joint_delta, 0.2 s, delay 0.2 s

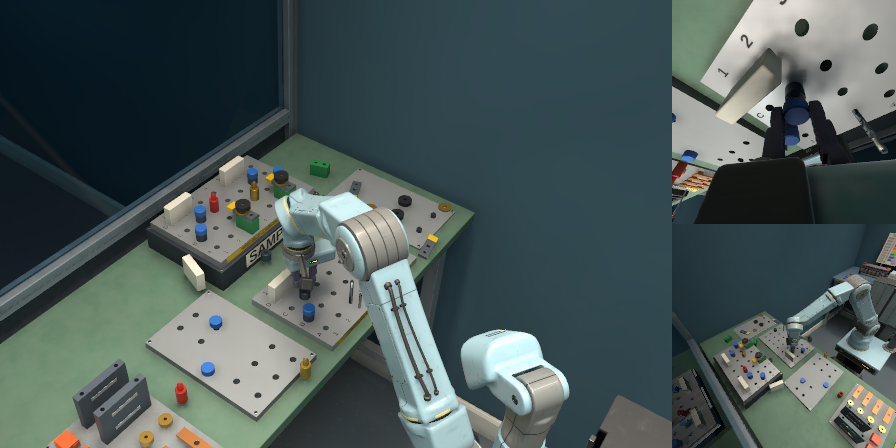R joints 19 33 -8 93 -13 64 -16, 551 -223 930, -1 -1 -100, -49 -87 1, 25. Torso joints 449. Base. Camera -138 662 2070, 42 -63 -66, -81 -59 4

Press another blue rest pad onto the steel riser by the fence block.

R502506501513510471507490 B500500500
